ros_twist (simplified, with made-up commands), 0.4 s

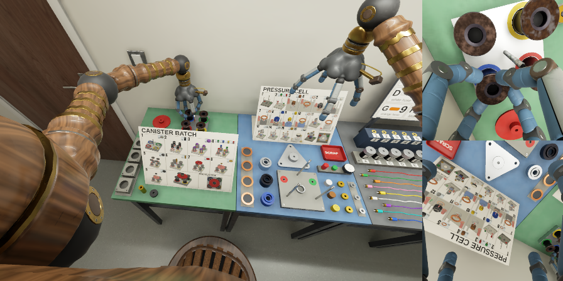R 750 -216 1236, 0 0 -100, 0 100 0, 195, tips 0 -110 179, 109 0 179, 0 109 179, -109 0 179. L 776 364 932, -14 -13 -98, -74 -65 19, 36, tips 0 19 171, 26 -7 175, -15 -37 177, -35 10 179. Base. Camera 103 21 1716, 54 18 -82, 31 -95 0

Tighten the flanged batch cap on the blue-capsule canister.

right_twist: {linear: {x: -0.001, y: -0.001, z: 0.000}, angular: {x: 0.00, y: 0.00, z: 0.00}}
right_gripper: {position: 0.195}
right_thumb: {thumb_x: 0.000, thumb_y: 0.000, thumb_z: 0.000}
right_index: {index_x: 0.000, index_y: 0.000, index_z: 0.000}
right_middle: {middle_x: 0.000, middle_y: 0.000, middle_z: 0.000}
right_ring: {ring_x: 0.000, ring_y: 0.000, ring_z: 0.000}
left_twist: {linear: {x: -0.005, y: 0.000, z: 0.000}, angular: {x: 0.01, y: -0.01, z: -0.25}}
left_gripper: {position: 0.021}
left_thumb: {thumb_x: 0.000, thumb_y: 0.002, thumb_z: 0.004}
left_index: {index_x: 0.003, index_y: 0.000, index_z: 0.003}
left_middle: {middle_x: 0.000, middle_y: 0.000, middle_z: 0.000}
left_ring: {ring_x: 0.000, ring_y: 0.000, ring_z: 0.000}
cmd_vel: {linear: {x: 0.000, y: 0.000}, angular: {z: 0.001}}
